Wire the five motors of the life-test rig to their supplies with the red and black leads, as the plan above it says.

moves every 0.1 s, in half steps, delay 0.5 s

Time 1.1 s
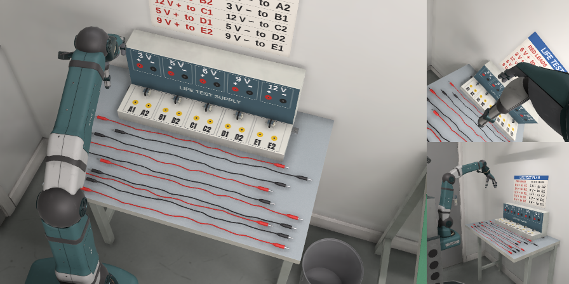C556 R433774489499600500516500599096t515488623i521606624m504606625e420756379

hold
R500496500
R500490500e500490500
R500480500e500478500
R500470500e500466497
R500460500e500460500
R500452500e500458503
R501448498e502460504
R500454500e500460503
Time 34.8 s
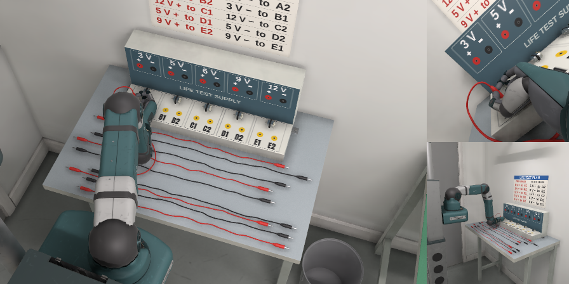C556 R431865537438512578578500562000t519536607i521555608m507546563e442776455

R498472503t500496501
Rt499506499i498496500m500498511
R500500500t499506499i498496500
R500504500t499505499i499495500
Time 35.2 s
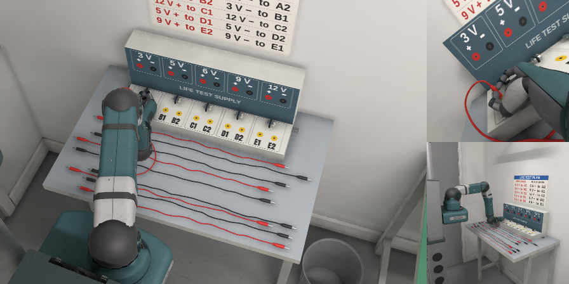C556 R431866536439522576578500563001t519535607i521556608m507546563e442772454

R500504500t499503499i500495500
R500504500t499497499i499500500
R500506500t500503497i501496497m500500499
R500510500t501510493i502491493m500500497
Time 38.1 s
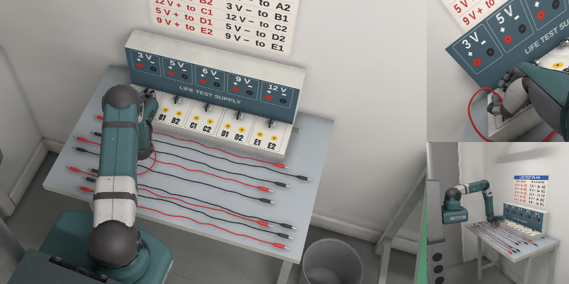C556 R434862534440523577579500562011t517529606i518565607m507544574e443768454

R576500430481506468500
R575500431480506470500
R575502429479506471500
R577502428478506473500
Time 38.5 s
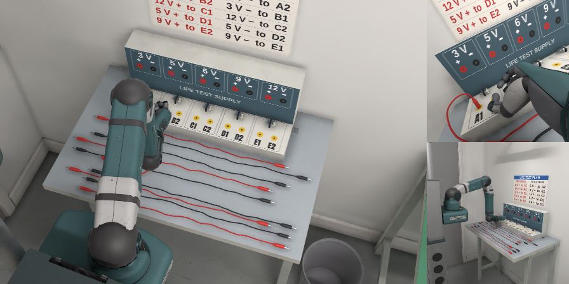C556 R448861519449538577581491558009t518530605i518564607m506544573e451759451

R577502428478506473500
R577502428477506475500
R580502428474508475500
R580502428474506478500
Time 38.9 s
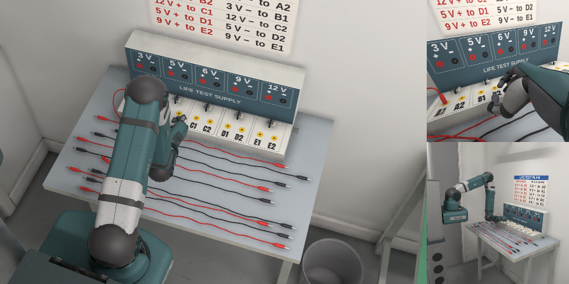C556 R464861503465559573581480556011t518529606i518565607m506544574e461750446

R579504429473506479500
R579504429473506479500
R581504431472506481500
R581504431472506484500
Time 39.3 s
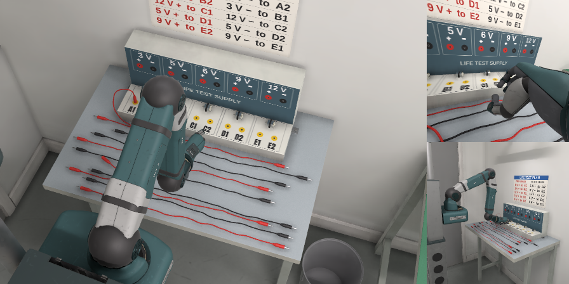C556 R481862487482576563579473556011t518529606i518565607m506544574e471744440

R581504431471506485500
R582504429471504488500
R583504430471504488500
R583506430472504491500
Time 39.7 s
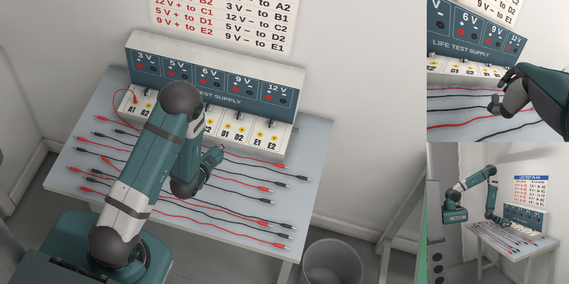C556 R498864471498588547577472557011t518529606i518565607m506544574e481738431

R581508426470502493500
R581508423469502494500
R581506423471500495500
R579506427472498497500
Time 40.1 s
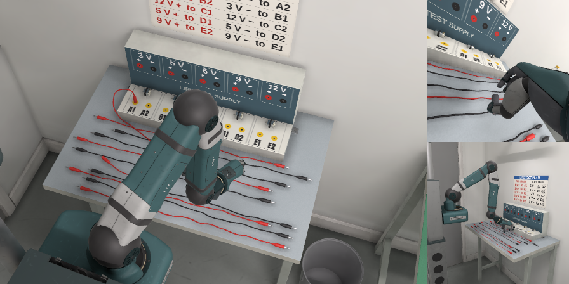C556 R515865456509596527576476560011t518529606i518565607m506544574e490734421

R574512433476498499500
R566522440477498500500
R550534455484498501500
R532542471490498500500
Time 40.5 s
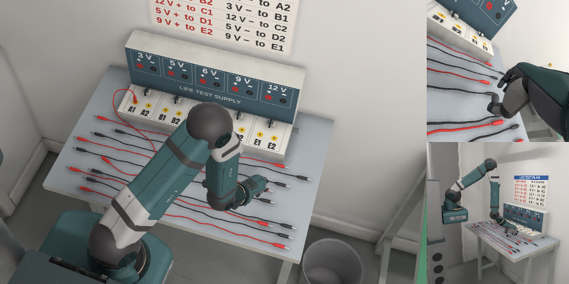C556 R532867440514599506576486563011t518529606i518565607m506544574e497731410

R515536487
R505524496
R501512498
hold
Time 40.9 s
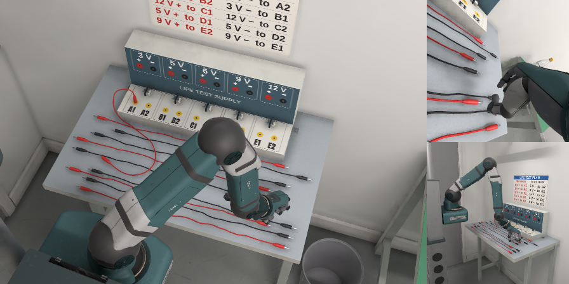C556 R547870425515598487575497566011t518529606i518565607m506544574e504732401

hold
hold
hold
R500488500t498489501i498512500
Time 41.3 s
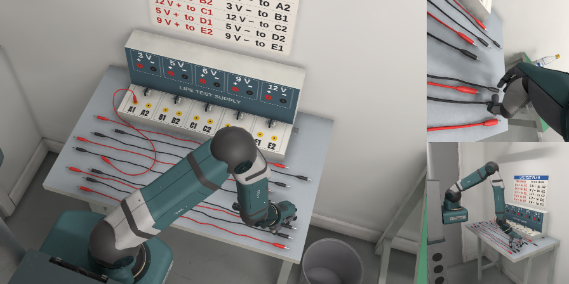C556 R552877421515597483574500567011t518529606i518565607m506544574e509739401

R498476499t497484509i497521513
R492466491494496501500t498478516i497531518
R485462481488490503500t500470515i500527513
R477466470482484504500t500475508i501515503
R473476462478480506500t500485501i501507499
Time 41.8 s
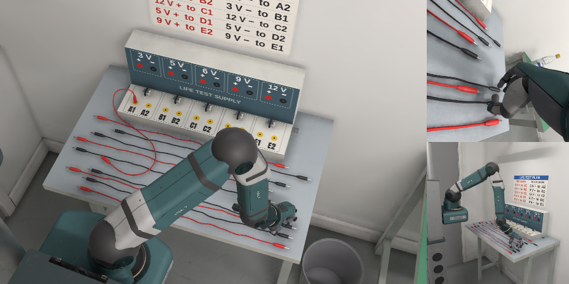C556 R552877421515597483574500567012t518528606i518566607m506544574e509739401

R473484459477480507500t499494499
R475494461480480507500
R485514473486486505500
R494530488
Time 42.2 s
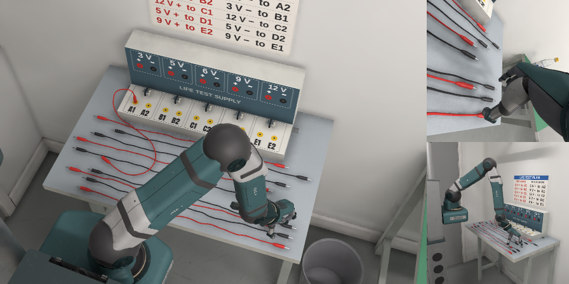C556 R549870418515596478571505570060t516498624i515601625m506544574e505733398

R501532496
R501524498
R500518500
R500516503500500500500
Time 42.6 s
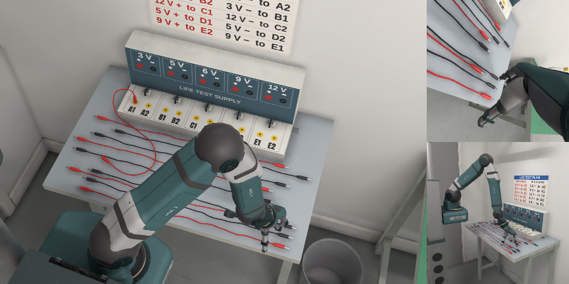C556 R543868410515593466558520579072t515488623i515606624m506544574e502727395

R503510510
R505504519500500503500
R506500525502500504500
R507498523
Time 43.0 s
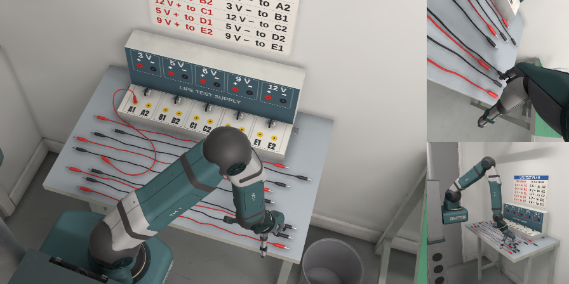C556 R543874409514593465558521579072t515488623i515606624m506544574e505731396

R505496514502500501500
R501490506
R500472503
R502456501
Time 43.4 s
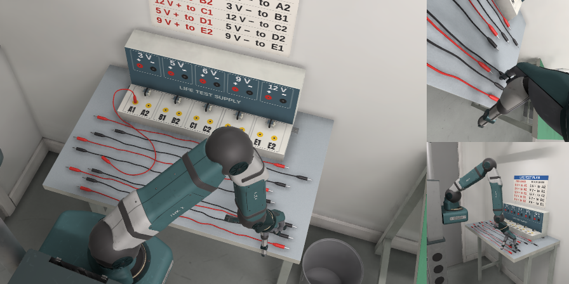C556 R544876412513593466558521579072t515488623i515606624m506544574e506733397

R500452500
R500460500
R500476500
hold
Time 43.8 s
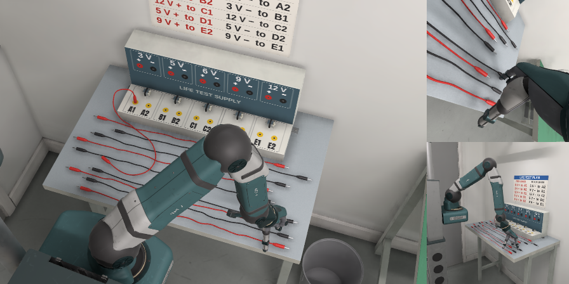C556 R545874414512593466558521579072t515488623i515606624m506544574e505733398

hold
R500500500
hold
Rt501504501i500496501
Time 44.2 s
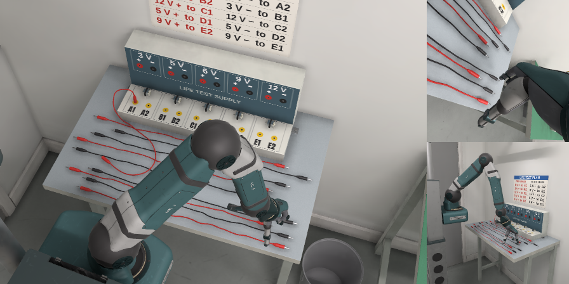C556 R545865414513593466558521579072t515488623i515606624m506544574e500725396

R507510508504504498500t501512502i500489502
R515522517509506494500t500515501i499488501
R522534524513510490500t500513497i500487495
R525540529517512488500t500510493i500489491
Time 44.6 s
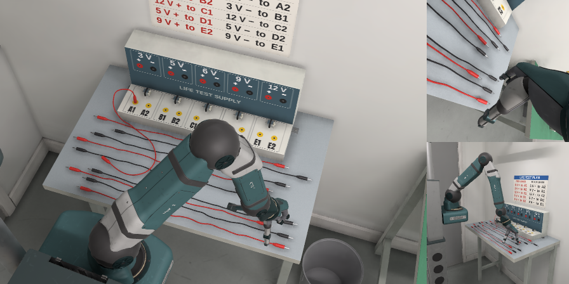C556 R545864414512593466558521579072t515488623i515606624m506544574e499725395

R524540531516510489500t500511485i501487483
R522534527514508491500t500510485i501489487
R514526518510506493500t501511489i501490492
R509518512506504495500t501512495i501490498
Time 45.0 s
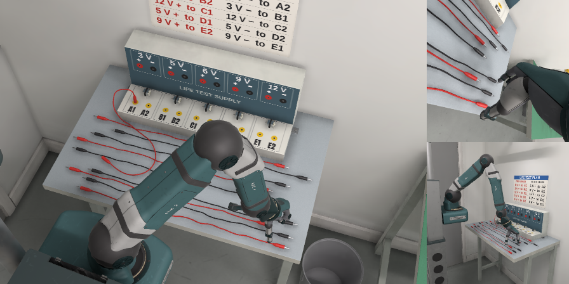C556 R547867417514594470561516578053t515501625i515593625m506544574e501727397

R505508506505502496500i501495499
Rt501509499i501495500
R500500500t500502500i500499500
Rt500500499i501494498m500500499
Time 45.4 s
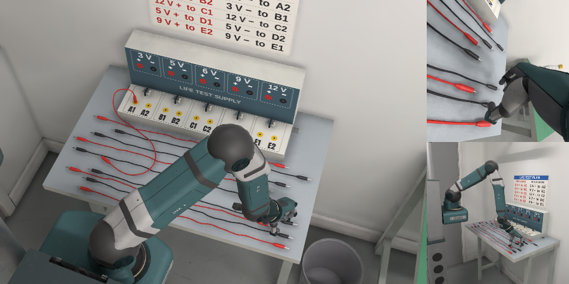C556 R553875423519596479567503574031t516515610i516576609m506544574e507736401

Rt500499500i500497500m500500501
Rt500502500
Rt500504499i500497499m500499500
Rt501511496i502490495m500500497
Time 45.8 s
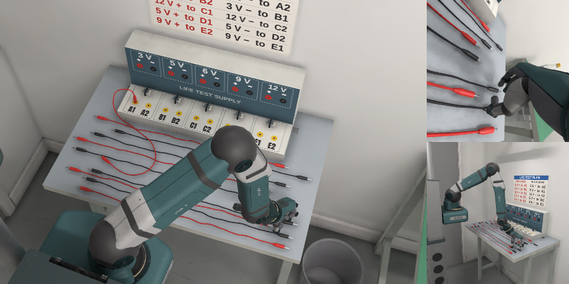C556 R553877424521596481569500573015t517527606i517569608m506544574e509740402

R502502501t500501500i500498500m500500499
R506512505t500498501i499503502m500500501
R510522507500502503500
R510524507
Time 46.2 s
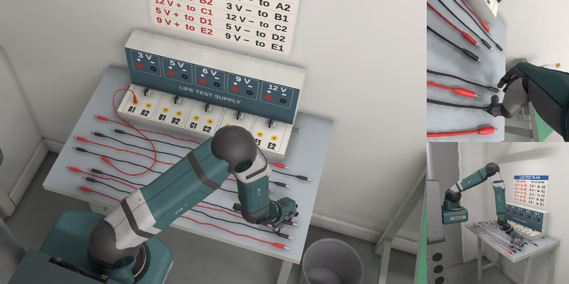C556 R553877424521596481569500573013t517527606i517565608m506544575e509740402

R505520506500500500500t500503501i500496501
R500514503t501504500
R500508500i501495500
Rt500503500i500495500
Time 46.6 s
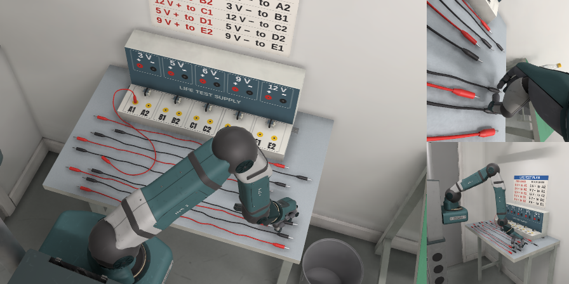C556 R555880425520596481569500572009t517530606i518564607m506543574e510742403

hold
Ri501496501
R497508498t501502498i501497498m500500499
Rt501508495i502492495m500500497
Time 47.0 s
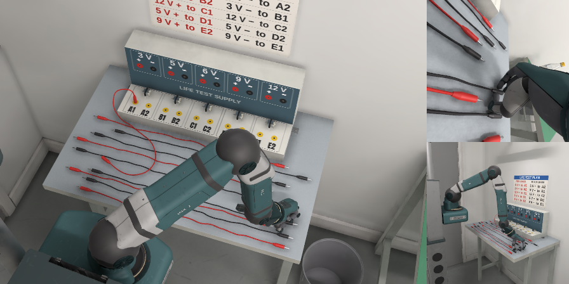C556 R556882426520596481569500572005t518532606i518561607m506543574e511744404

Rt502514492i503487492
Ri502488494m500500497
Rt501513494i503487494m500500497
Ri503486493m500500497
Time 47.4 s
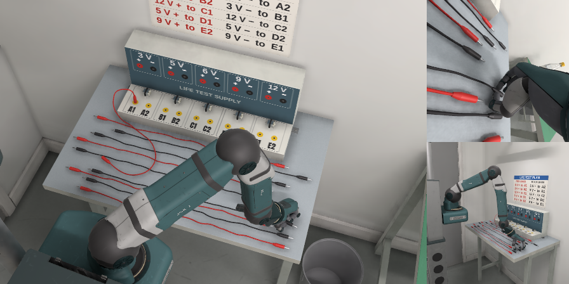C556 R556882426520596481569500572002t517534606i519558607m506543574e511745404

Rm500500497
R498504496t501513493m500500497
R498498496
R500490497m500500497
